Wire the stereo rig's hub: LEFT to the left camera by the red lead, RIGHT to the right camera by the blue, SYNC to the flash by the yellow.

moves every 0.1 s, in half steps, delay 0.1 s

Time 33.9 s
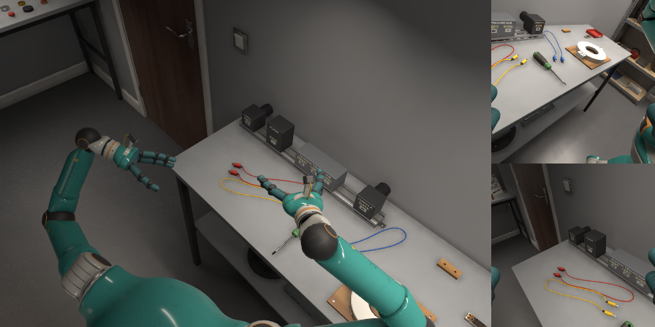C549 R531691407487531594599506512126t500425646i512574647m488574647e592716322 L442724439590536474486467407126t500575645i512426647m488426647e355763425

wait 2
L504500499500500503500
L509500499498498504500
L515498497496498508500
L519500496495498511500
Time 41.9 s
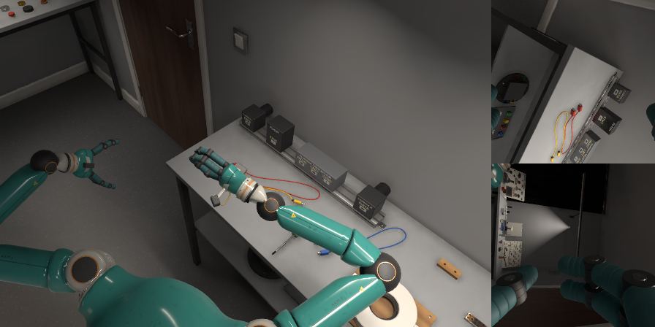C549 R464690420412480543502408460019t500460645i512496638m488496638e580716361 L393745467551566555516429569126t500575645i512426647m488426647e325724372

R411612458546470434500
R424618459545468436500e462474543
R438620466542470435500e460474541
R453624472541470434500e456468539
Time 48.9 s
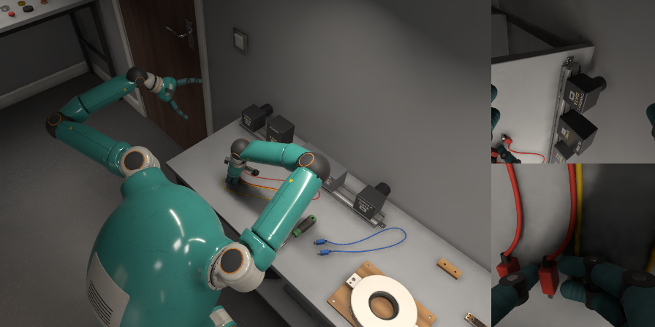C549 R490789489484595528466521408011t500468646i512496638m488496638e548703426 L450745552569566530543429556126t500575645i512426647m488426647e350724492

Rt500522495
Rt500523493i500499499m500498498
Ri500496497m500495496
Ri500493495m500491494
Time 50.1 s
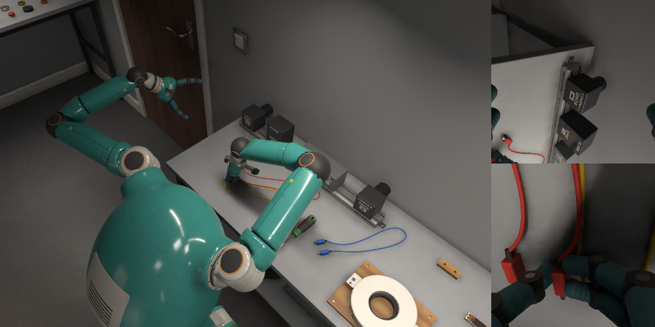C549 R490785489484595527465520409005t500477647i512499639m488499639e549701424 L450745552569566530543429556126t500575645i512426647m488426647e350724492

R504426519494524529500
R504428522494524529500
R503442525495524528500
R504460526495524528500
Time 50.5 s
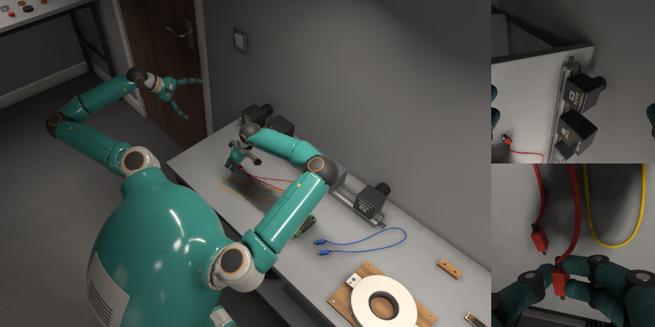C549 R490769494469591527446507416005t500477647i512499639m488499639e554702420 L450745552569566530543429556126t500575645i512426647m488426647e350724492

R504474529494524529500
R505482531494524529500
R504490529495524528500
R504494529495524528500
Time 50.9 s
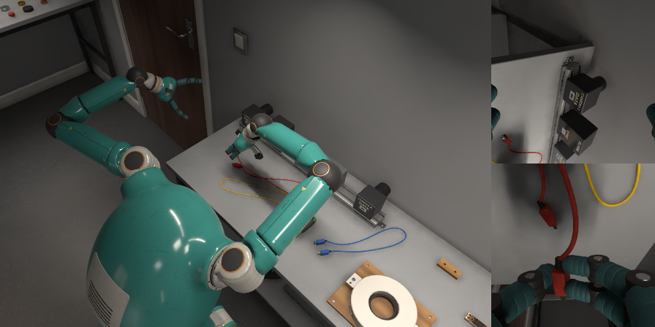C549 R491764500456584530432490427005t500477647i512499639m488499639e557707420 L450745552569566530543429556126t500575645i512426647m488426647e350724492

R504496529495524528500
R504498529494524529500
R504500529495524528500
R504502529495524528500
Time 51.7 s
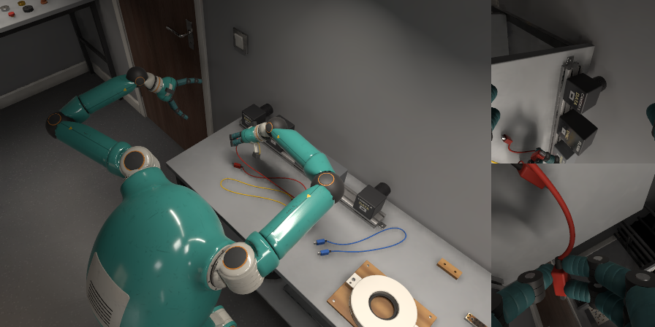C549 R492763514437564543423453457005t500477647i512499639m488499639e560720421 L450745552569566530543429556126t500575645i512426647m488426647e350724492

R503502528495524528500
R502502530495524528500
R502502530495524528500
R501504529495524528500
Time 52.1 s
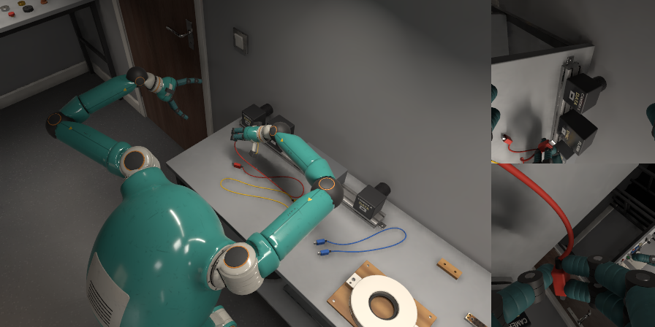C549 R492763521433553552428436473005t500477647i512499639m488499639e560726422 L450745552569566530543429556126t500575645i512426647m488426647e350724492

R501504529495524528500
R501504529494524529500
R502504530494526529500
R503504528495524528500
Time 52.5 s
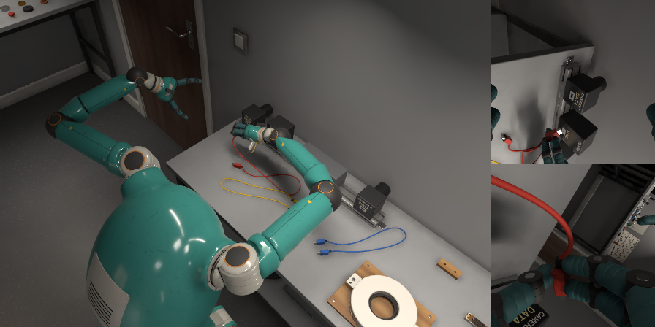C549 R493763527433541562441420489005t500477647i512499639m488499639e560731423 L450745552569566530543429556126t500575645i512426647m488426647e350724492

R502506526495524528500
R500508527495524528500
R500510527495524528500
R502514526494526529500
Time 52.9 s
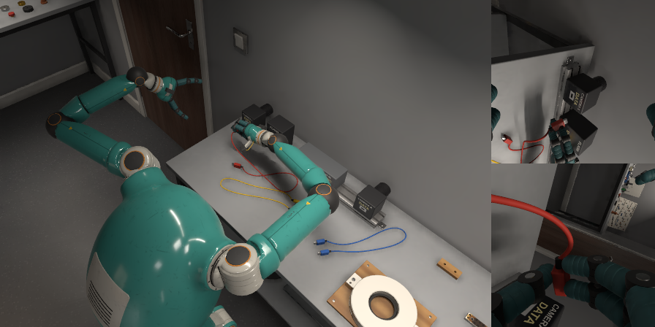C549 R493764534438530572458409501005t500477647i512499639m488499639e559736424 L450745552569566530543429556126t500575645i512426647m488426647e350724492

R502518526494526529500
R499524523495524528500
R500536520494524526500
R499544516494522526500
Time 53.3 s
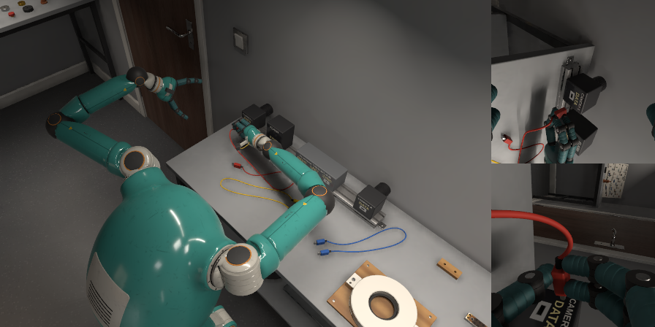C549 R493769539447521582480403512005t500477647i512499639m488499639e556742426 L450745552569566530543429556126t500575645i512426647m488426647e350724492

R501528509497514517500
hold
R500500500
hold
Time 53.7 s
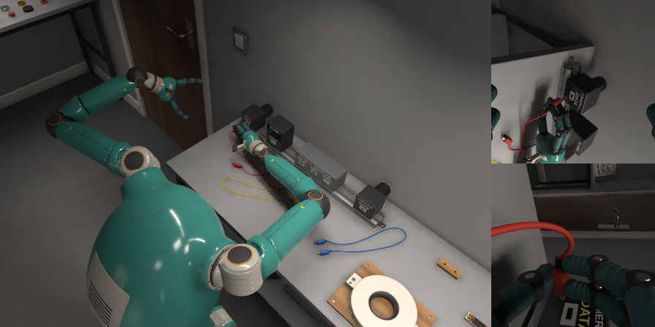C549 R494774541452518586491402516005t500477647i512499639m488499639e555746426 L450745552569566530543429556126t500575645i512426647m488426647e350724492

hold
hold
R514496512500500497500
R526494523498498494500
R524496522
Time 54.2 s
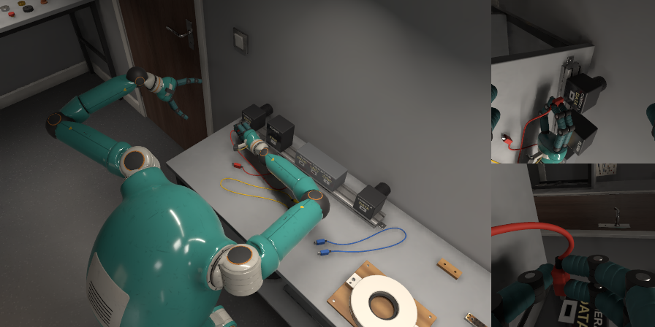C549 R496773543452520585488402516005t500477647i512499639m488499639e555746427 L450745552569566530543429556126t500575645i512426647m488426647e350724492

R516498515
hold
R504500502
hold
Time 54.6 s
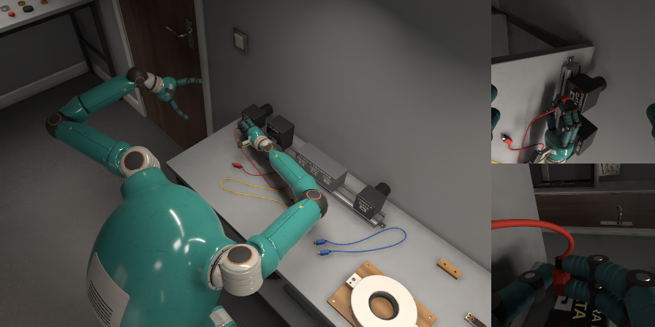C549 R499773545452520585488402516005t500477647i512499639m488499639e554747427 L450745552569566530543429556126t500575645i512426647m488426647e350724492

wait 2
R501500502503502500500
R504500505504502502500
R505500506
R505500506
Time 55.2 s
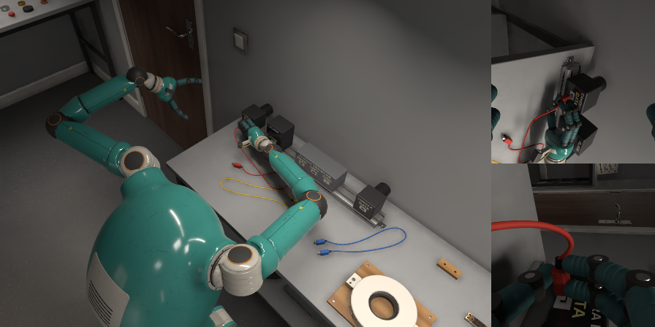C549 R499773546452518586489402515005t500477647i512499639m488499639e553749427 L450745552569566530543429556126t500575645i512426647m488426647e350724492

R509500509
R518500512
R525498514
R529498516i500494497m500495498
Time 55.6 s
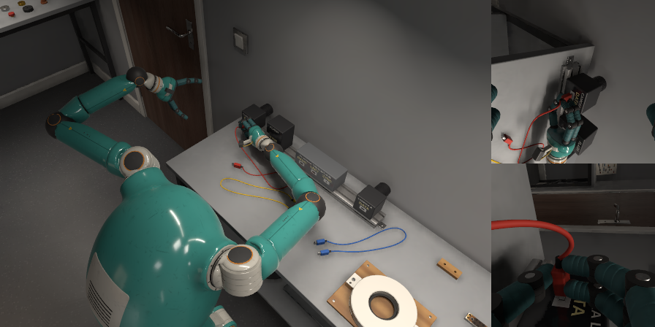C549 R500773547451519585489402515005t500477647i512499639m488499638e552750428 L449745551569566530543429556126t500575645i512426647m488426647e350724492

R528498515i500492495m500492497
Ri500489494m500490496
Ri500486492m500488495
Ri500486491m500487493
R517500510m500486492
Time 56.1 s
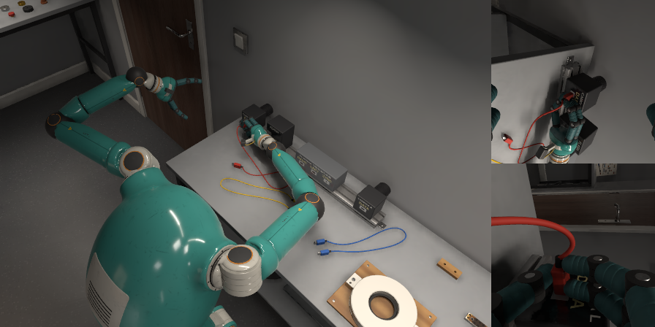C549 R501773548451519585489402515005t500477647i512499639m488499639e552751428 L449745551569566530543429556126t500575645i512426647m488426647e350724492

R506500505
R496502498
R493502497
hold
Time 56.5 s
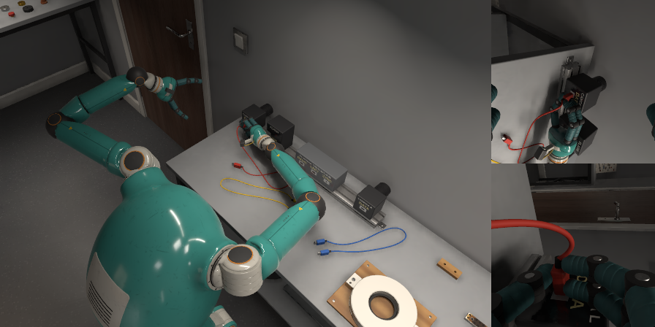C549 R501773548452518586489402515005t500476647i512499639m488499639e553750428 L450745552569566530543429556126t500575645i512426647m488426647e350724492

hold
Rt500503499i500523508m500523508
Rt500495499i500532509m500535508
Rt500494498i500536508m500539507
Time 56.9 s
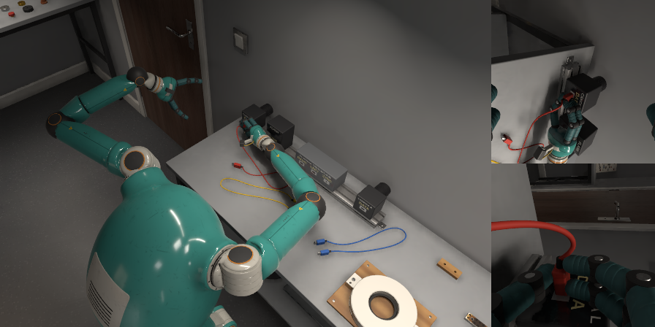C549 R501773547452518586489402515018t500477646i512512644m488512645e553750428 L450745552569566530543429556126t500575645i512426647m488426647e350724492

Rt500492499i500524503m500521502
Rt500497500i500506500m500503500
Ri500497499m500495499
Ri500494499
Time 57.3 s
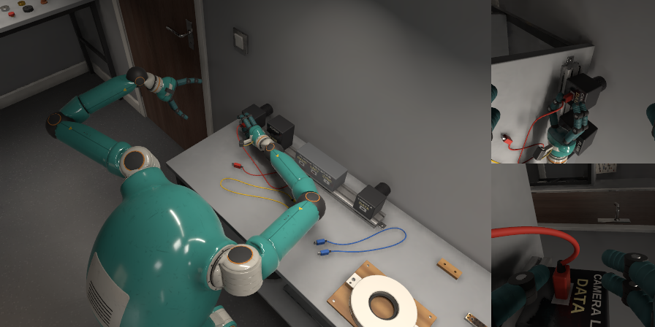C549 R500773547452518586489402515043t500471645i512532647m488531647e553750428 L450745552569566530543429556126t500575645i512426647m488426647e350724492

Rt500501500
R502500499m500498500
R505500494
R508500487
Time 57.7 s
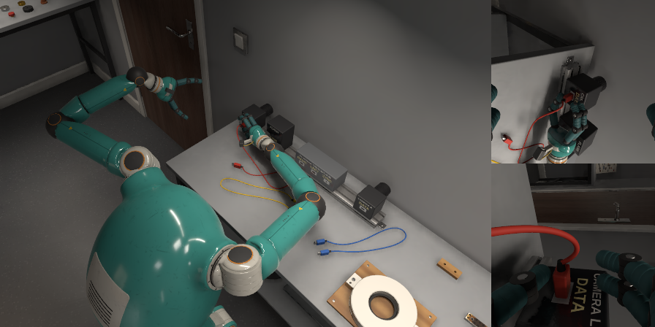C549 R501773547452518586489402515039t500471645i512528647m488528646e553750427 L450745552569566530543429556126t500575645i512426647m488426647e350724492

R512498476
R518492467500498497500
R515470467503490488500
R509450469505482476500
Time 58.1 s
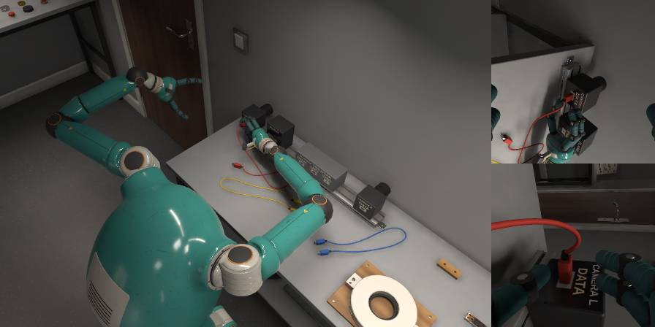C549 R504770541450519585484402513039t500471645i512528647m488527647e559746422 L450745552569566530543429556126t500575645i512426647m488426647e350724492

R505456469508478470500
R501470470509476469500
R499482471508476470500
R497490472508478470500
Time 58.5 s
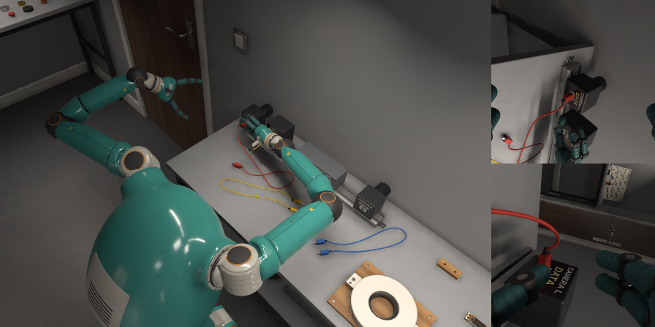C549 R504763534442526577461408502039t500471645i512528647m488527647e563737419 L450745552569566530543429556126t500575645i512426647m488426647e350724492

R495496472508478470500
R495500472508478470500e507494490
R495502472509476469500e506494491
R493506473508478470500e506488491
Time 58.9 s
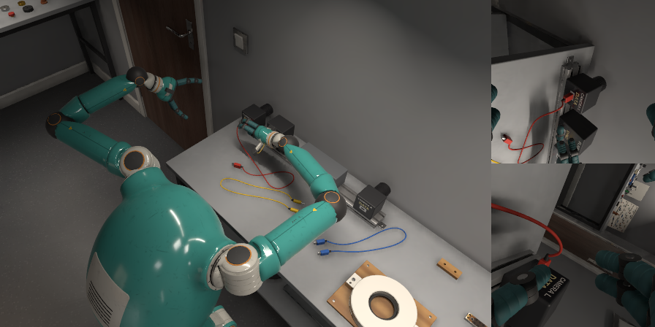C549 R503763527437535569442420488039t500471645i512528647m488527647e565735417 L450745552569566530543429556126t500575645i512426647m488426647e350724492

R493506473508478470500e504484495
R493506473508478470500
R493504473508478470500
R492508471508476470500
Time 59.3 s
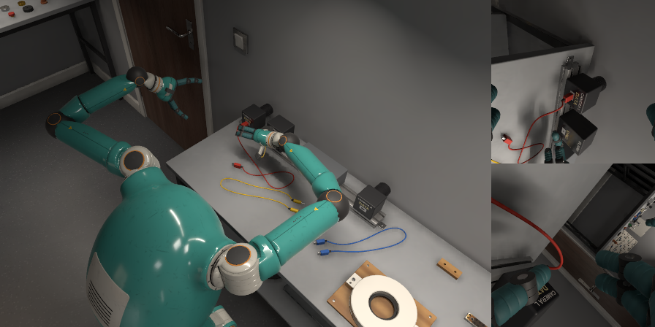C549 R501764521436546561428436472039t500471645i512528647m488527647e565731416 L450745552569566530543429556126t500575645i512426647m488426647e350724492

R493508473509476469500
R493506473509478469500
R492506471508478470500
R491508474508478470500
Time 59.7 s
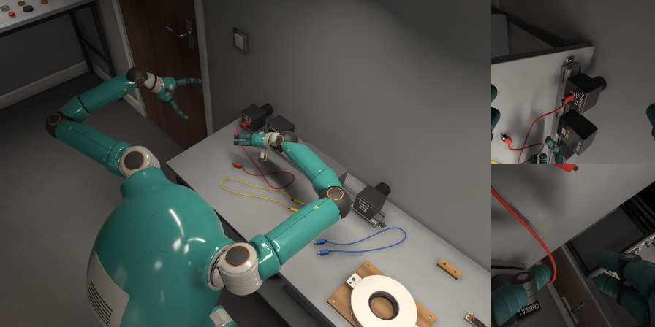C549 R499766515438556554422456455039t500471645i512528647m488527647e566726415 L450745552569566530543429556126t500575645i512426647m488426647e350724492

R491508474507478468500
R491506474508478470500
R492508471508478470500
R492508471508478470500
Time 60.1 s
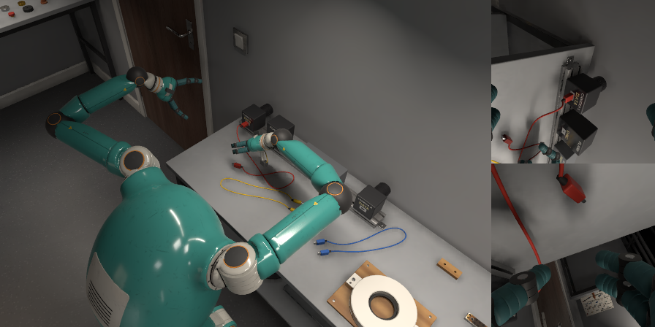C549 R498768509443567548423478440039t500471645i512528647m488527647e565720415 L450745552569566530543429556126t500575645i512426647m488426647e350724492

R492508471509478469500
R490510473509478469500
R491508474508478470500
R491508474507478468500
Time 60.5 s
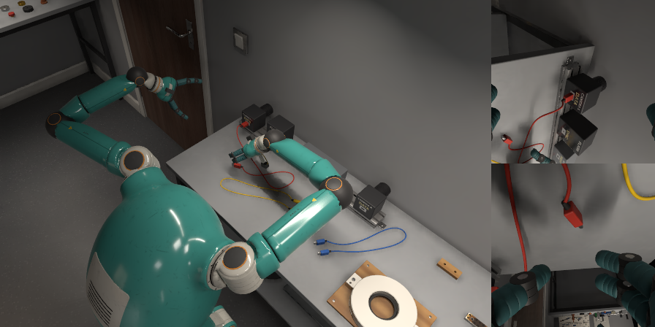C549 R496771503452576545431500427039t500471645i512528647m488527647e564713415 L450745552569566530543429556126t500575645i512426647m488426647e350724492

R491510474507478468500
R490512475508478470500
R491514477508478470500
R492516479509478469500
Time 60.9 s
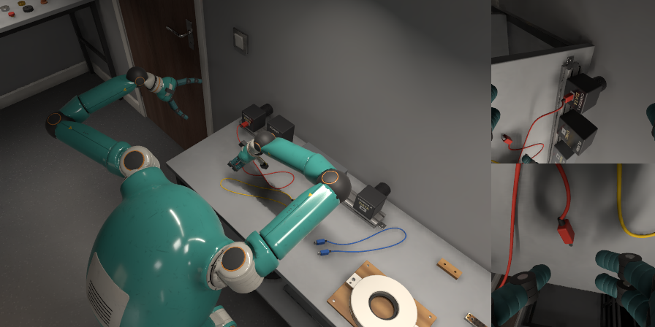C549 R494773497464583543447519418039t500471645i512528647m488527647e561707415 L450745552569566530543429556126t500575645i512426647m488426647e350724492

R493520480509478469500
R494520485507480473500
R496512491504488482500
hold
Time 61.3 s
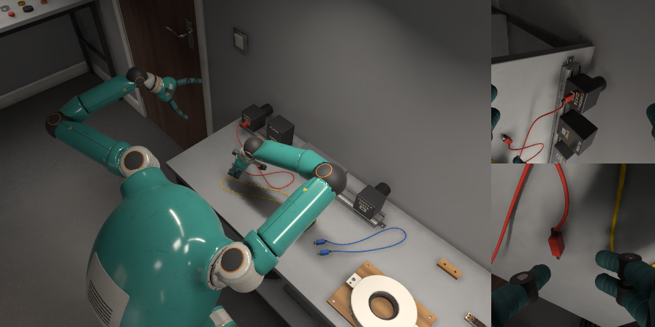C549 R493777494474586544464533413039t500471645i512528647m488527647e557702417 L450745552569566530543429556126t500575645i512426647m488426647e350724492

R500502500
hold
R500500500
hold
Rt500488500i500492502m500492502
Ri500483495m500483495
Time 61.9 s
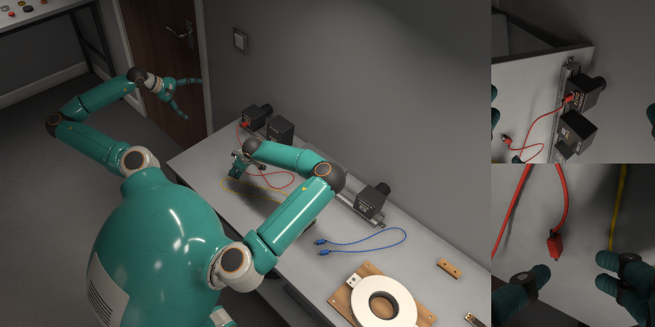C549 R493778494474586544464533413039t500471645i512527647m488527647e557702417 L450745552569566530543429556126t500575645i512426647m488426647e350724492

Ri500482495m500482495
Ri500483494m500483494
Ri500486495m500486495
Ri500487495m500487495
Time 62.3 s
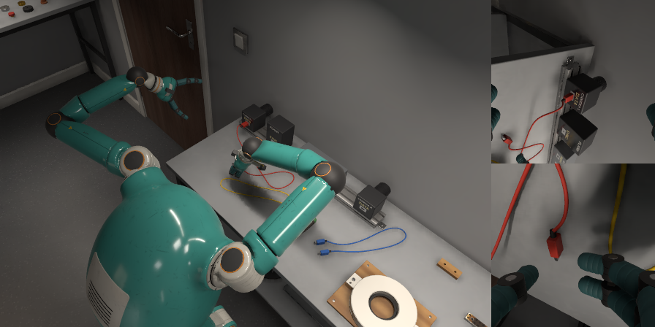C549 R493777494474586544464533413031t500460645i512508642m488508642e557702417 L450745552569566530543429556126t500575645i512426647m488426647e350724492

Ri500490496m500490496
hold
hold
hold
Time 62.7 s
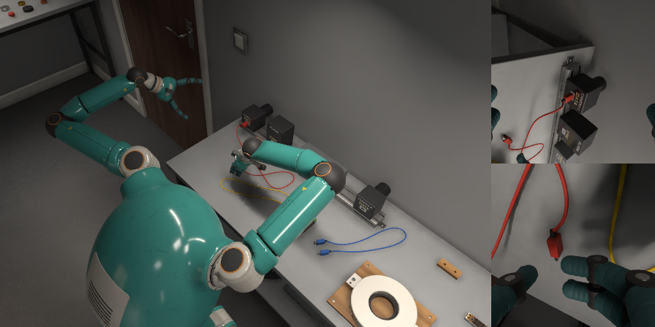C549 R493777494474586544464533413020t500460645i512497638m488497638e557702417 L450745552569566530543429556126t500575645i512426647m488426647e350724492

R501510512490500493500i500499500
R501518522479500488500
R497520527475500486500
R498522524476500488500
